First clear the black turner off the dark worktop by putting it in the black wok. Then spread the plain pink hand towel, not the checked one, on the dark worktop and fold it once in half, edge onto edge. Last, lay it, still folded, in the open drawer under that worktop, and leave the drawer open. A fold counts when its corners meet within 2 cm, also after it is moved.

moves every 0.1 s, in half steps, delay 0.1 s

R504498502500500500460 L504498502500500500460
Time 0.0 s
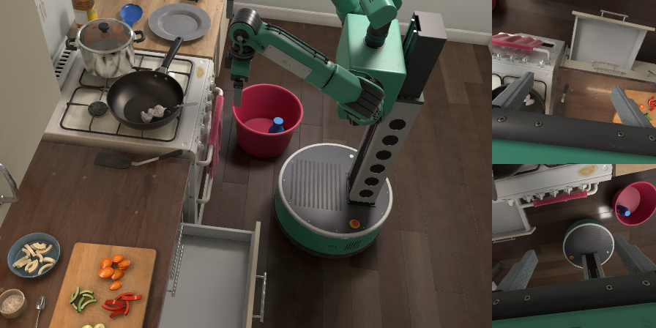C551 R506754622500600500508500600110e577729674 L514751518500600500491500400110e598735502

R505528514502498496460e483508517 L515512482497502502460
R508570529506494488460e474514540 L532534448491506504460
R509600537510492483460e471518545 L545550424486508508464
R510608539512490482470e472520537 L547556421487510509500e570532446
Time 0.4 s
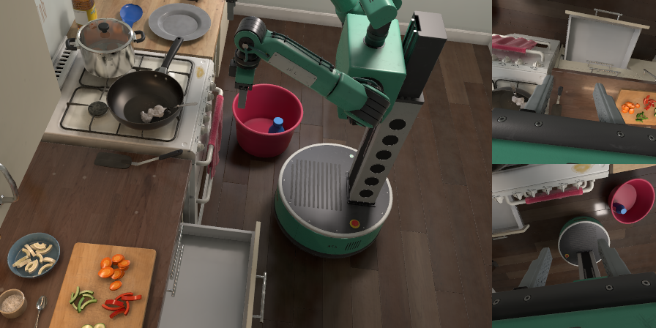C551 R507764625506600503505496600056e575729679 L518756511498600495489495401047e601737497

R512608541512490482500e472522530 L543562423489512508500e576522461
R513604542512490482500e471524525 L541566430489514505500e570522468
R514606541508488484500e472524527 L537572435490516507500e560538460
R519608538505486489500e475524537 L531580439491518509500e550562450
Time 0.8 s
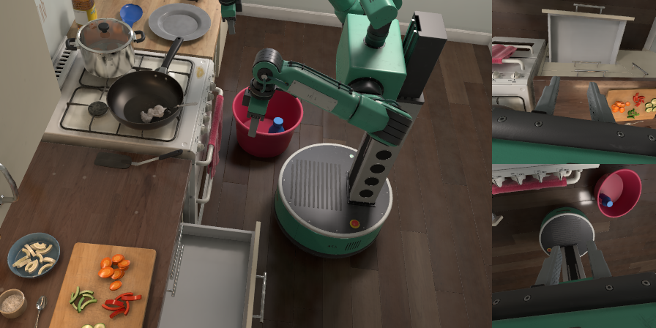C551 R509786633518597513497487599036e570733686 L526770494492599488480486403039e617744487

R524606534503482493500e470534551 L525586445493522507500
R527604532503480493500 L521592453493524507500
R527606532499480496500e466542556 L512596465494526509500
R531606530496480501500e471544562 L503600476495530511500
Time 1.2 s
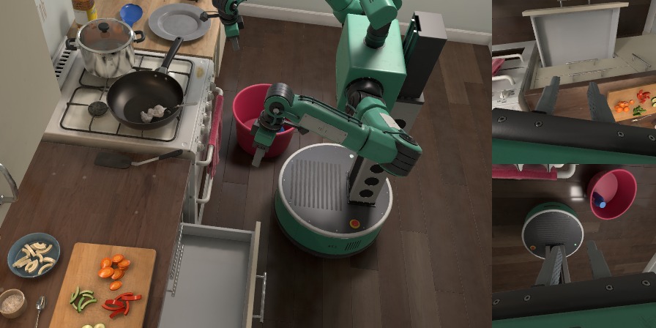C551 R513810640522596518483485597036e565739696 L531789483483597485466480408039e627761475

R534604527491480504500e479538561 L490600493495536513500
R536602523487478506500e488532555 L477596509494540516500e515580477
R534590517484482509500e493526549 L465590523494542519500
R528572512483486510500e497522544 L454584532492544520500
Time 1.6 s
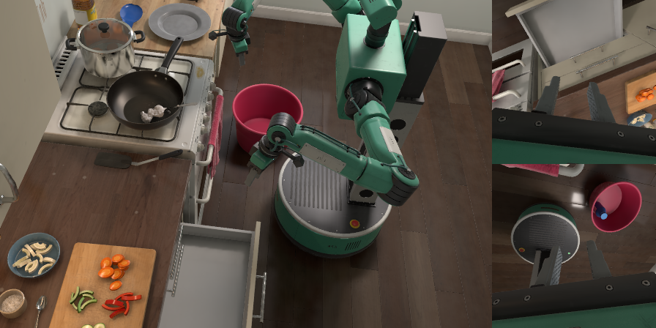C551 R520832645516598514468491594036e561747709 L527811482469594488445472421039e631783467

R522556507484490512500e498518538 L442572543492544523500
R521552505484490512500e498520536 L430560554491544526500
R522564504474488516500e501526550 L425546563490544527500
R526582499460488523500e506538574 L419532569487544526500
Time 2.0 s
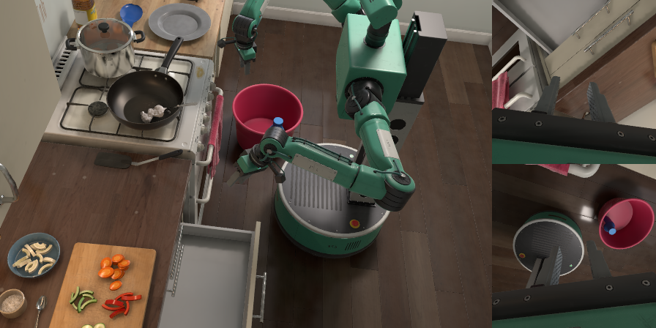C551 R524845646507600503461500592036e560750718 L514826491451587496429457445039e630789466

R528586495450488530500e507554590 L416516572484542526500
R526578489444490532500e507582603 L415506574482540527500
R517564483443492533500e506618613 L414494573481538528500
R509554481444496535500e511654617 L415486570479536529500
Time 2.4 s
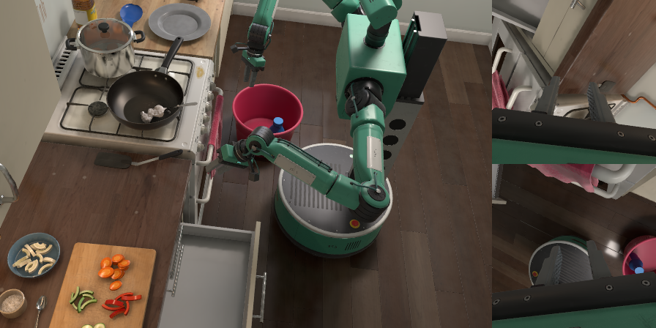C551 R529863644487594467451523584036e562762736 L496829506435576504426438474039e616804465

R501548487448496534500e524678610 L419478562478532528500e415580526
R493546493454498535500e536682592 L427472556477528526500
R487546499458498534500 L435470551478524525500
R487548506464498533500 L460482530486514515500
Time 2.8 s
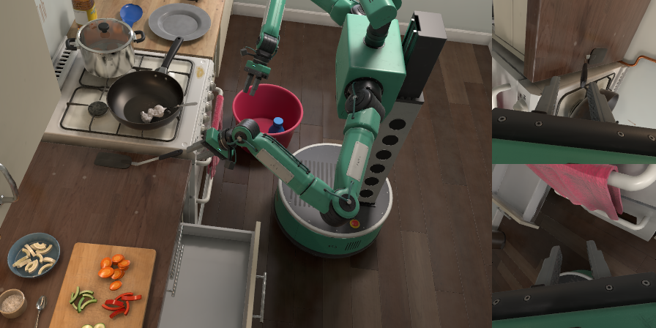C551 R529873641468570436441538571036e566796758 L479825519423563509436423501039e598821470

R486552512470500531500 L488492511495504506500
R489554515475502530500
R493554517480500527500
R497556520485500523500
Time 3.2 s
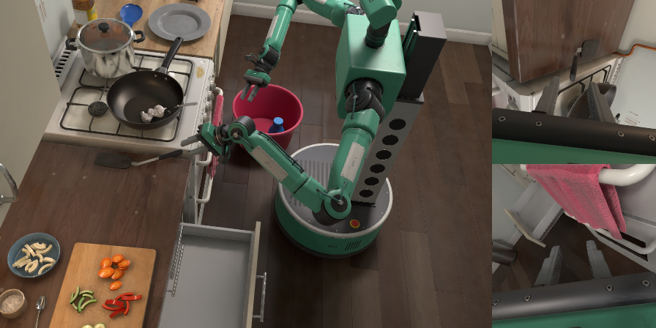C551 R527884643456547424432538563036e580827768 L476824521421560509440420507039e593825472

R498556521488502521500
R501556522489502520500
R507562527491502521500
R513572532490502524500 L501498502
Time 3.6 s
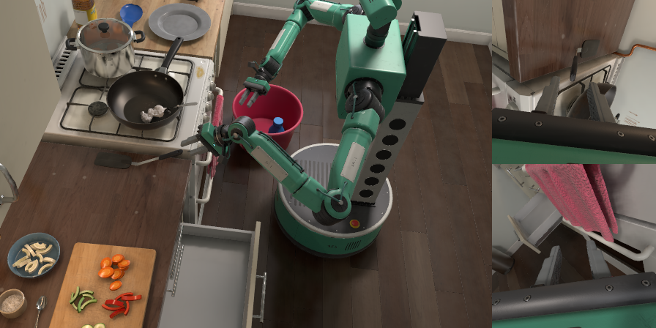C551 R526895647450534420426533559036e596850769 L476824521421560509440420507039e593825472

R521582537491502526500
R527590542492502527500
R527574535493502522500e559544483
R515538518
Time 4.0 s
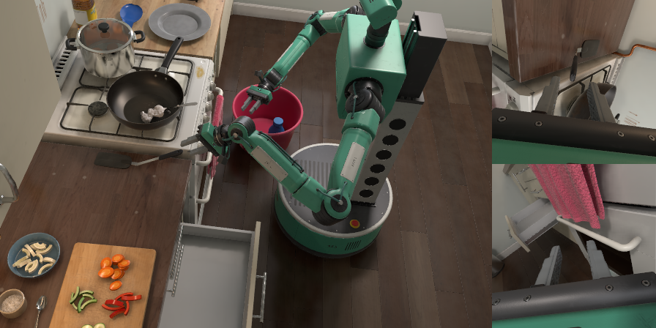C551 R530913655445519419422522558036e615867766 L475824521421560509440420507039e593825472

R503508505
hold
R502498499
hold
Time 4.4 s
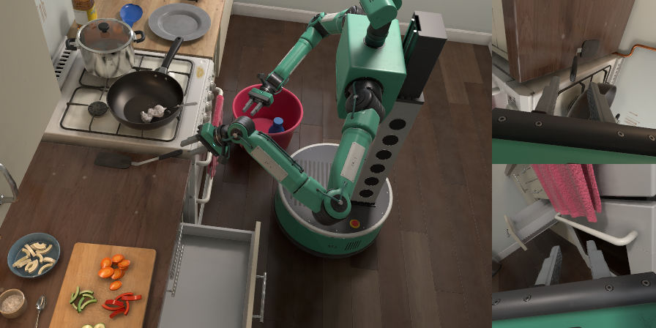C551 R531916657444517419421521558036e618869765 L475824521421560509440420507039e593825472

hold
R502496499 L506494501
hold
hold
hold
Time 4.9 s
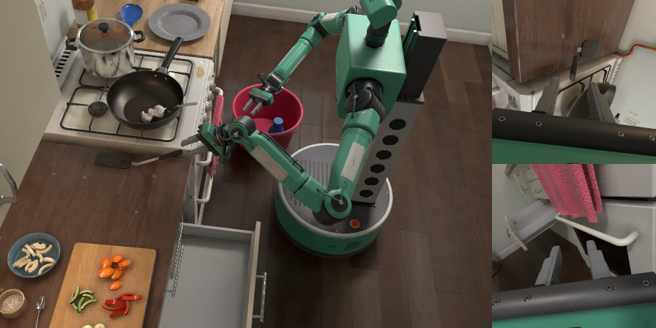C551 R531916656444517419422521558036e618869765 L476823521421560509440420507039e593825472

L471524504
L439548507
L431556510
R500498500 L444544508
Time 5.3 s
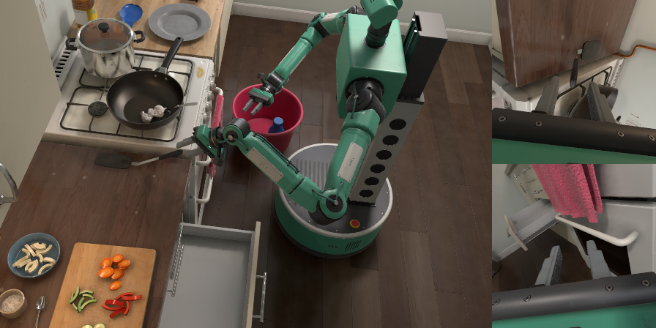C551 R531915656444517419422521558036e618869765 L469828522421560509440420507039e588829475

L457532506498498501500
L463526504
L478516503
hold
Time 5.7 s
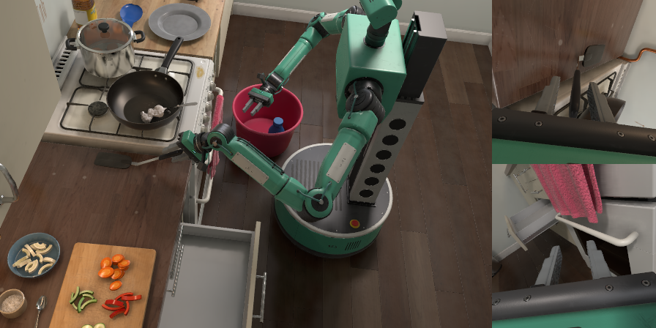C551 R531915656444517419422521558036e618869765 L460836523421560509440420507039e581835480

hold
L504496499500500500460
hold
hold
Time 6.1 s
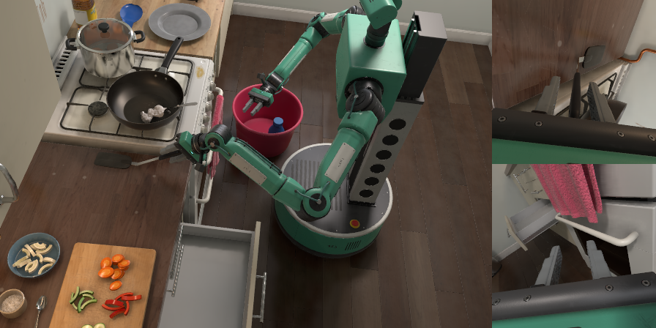C551 R531915656444517419422521558036e618869765 L458838523421560509440420507036e580835481

hold
hold
L503508500
hold
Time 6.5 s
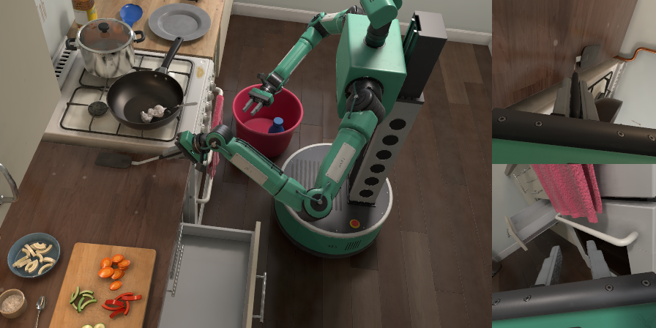C551 R531915656444517419422521558036e618869765 L458836523418557509443418506010e581836480

L503508500
hold
L503504500
L506482501
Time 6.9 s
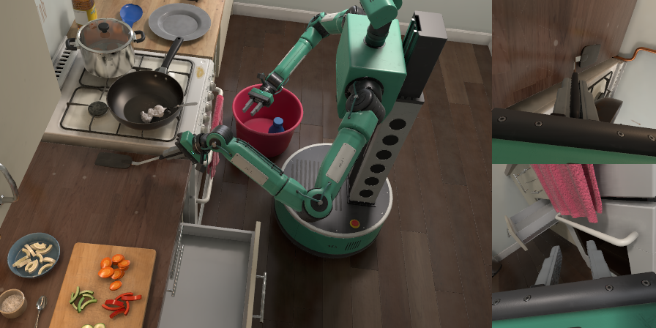C551 R531915656444517419422521558036e618869765 L458836523418557509443418506010e581836480

L510458500
L513438501
L513424501
L514412502
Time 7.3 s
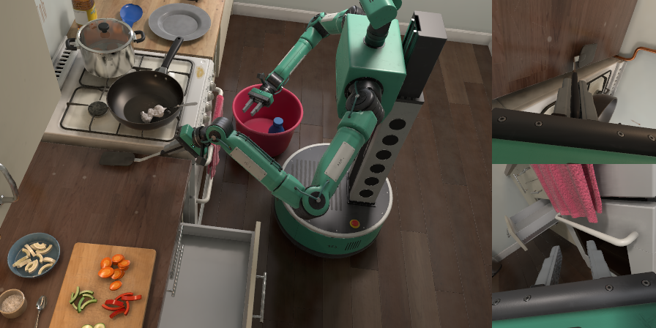C551 R531915656444517419422521558036e618869765 L459828523421561508439421507008e579833481

L515404504
L515402504
L515400504
L515402504
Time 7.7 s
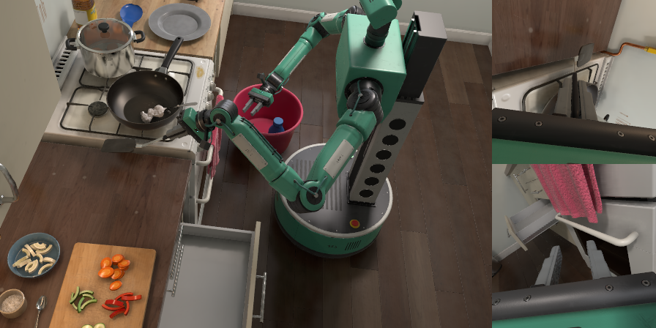C551 R531915656444517419422521558036e618869765 L462808523421561508439421507007e574827482

L513408505
L510440503
hold
L503496500500500503500
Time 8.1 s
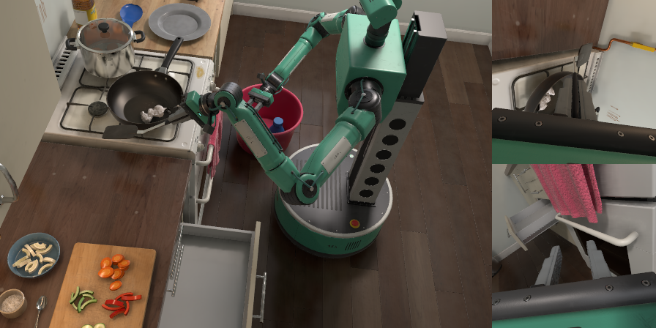C551 R531915656444517419422521558036e618869765 L464793524421561508439421507007e568821485

hold
L505494507
L512478538501498504500
L521464571502496506500
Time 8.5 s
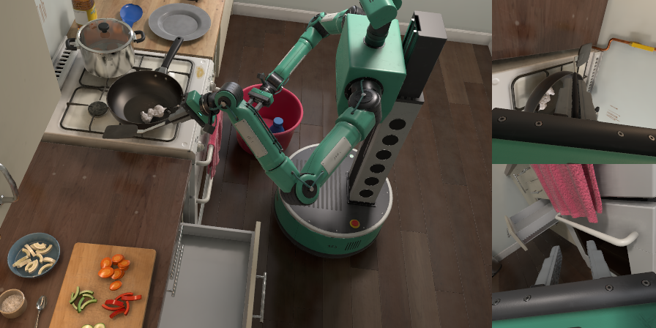C551 R531915656444517419422521558036e618869765 L464793525421560508440420507006e568821485

L525466595501492504500
L524478603500488503500
L521486605500486500500
L519494607502486499500
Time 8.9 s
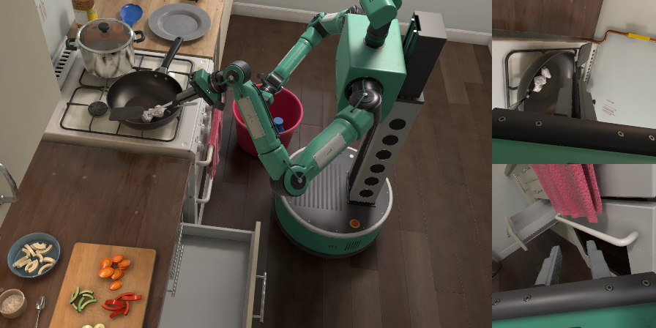C551 R531915656444517419422521558036e618869765 L469788544419559502441419502006e560819491

L517498608500486500500
L518498605500486500500
L518498605500486500500
L519498604502486499500e450466575
